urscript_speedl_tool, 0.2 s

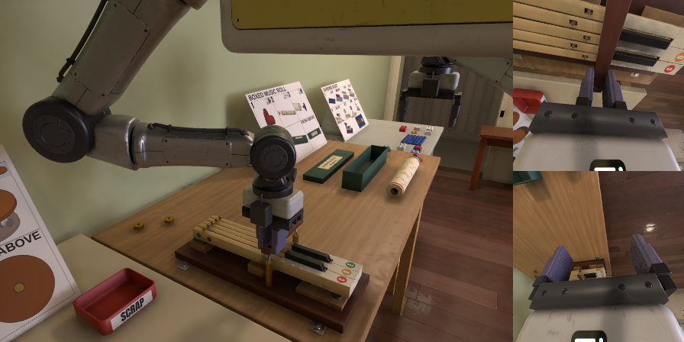R 397 184 777, 0 100 0, 84 0 -54, 94. L 24 347 519, 0 100 0, 84 0 -55, 18. Camera 455, -1 37 93, 100 1 0

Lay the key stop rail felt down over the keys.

speedl(in_tool([0.000, 0.000, 0.000, 0.00, 0.00, 0.00]), a=5) # right
rq_move(0) # right
speedl(in_tool([0.000, 0.000, 0.008, 0.00, 0.00, 0.00]), a=5) # left
rq_move(222) # left
